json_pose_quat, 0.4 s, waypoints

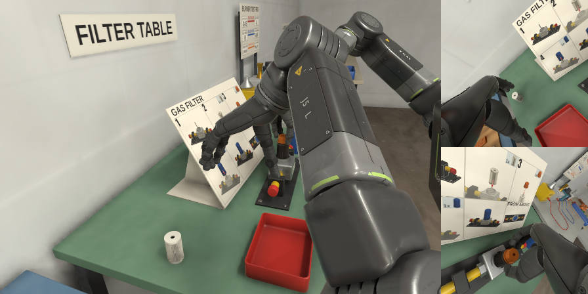R 467 -117 145, 0 0 -100, 61 -79 0, 39, tips 14 19 124, 24 73 125, 6 74 125, -10 40 65, -22 40 58. L 479 209 220, 0 0 -100, -100 9 0, 96, tips 15 12 123, 21 -106 124, 4 -106 125, -13 -107 122, -28 -104 102. Base. Camera 337 622 459, 37 -83 -42, -92 -38 -5
{"right": {"position": [0.467, -0.117, 0.145], "rotation": [0.002, -0.947, -0.322, 0.000], "gripper": 0.039, "thumb": [0.014, 0.019, 0.124], "index": [0.024, 0.073, 0.125], "middle": [0.006, 0.074, 0.125], "ring": [-0.010, 0.040, 0.065], "little": [-0.022, 0.040, 0.058]}, "left": {"position": [0.479, 0.209, 0.220], "rotation": [0.001, -0.676, 0.737, 0.002], "gripper": 0.096, "thumb": [0.015, 0.012, 0.123], "index": [0.021, -0.106, 0.124], "middle": [0.004, -0.106, 0.125], "ring": [-0.013, -0.107, 0.122], "little": [-0.028, -0.104, 0.102]}, "base": [0.000, 0.000, 0.000]}

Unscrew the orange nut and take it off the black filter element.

{"right": {"position": [0.466, -0.116, 0.146], "rotation": [0.000, -0.991, 0.133, 0.000], "thumb": [0.015, 0.019, 0.124], "ring": [-0.010, 0.040, 0.066], "little": [-0.021, 0.039, 0.059]}, "left": {"position": [0.478, 0.210, 0.219]}}
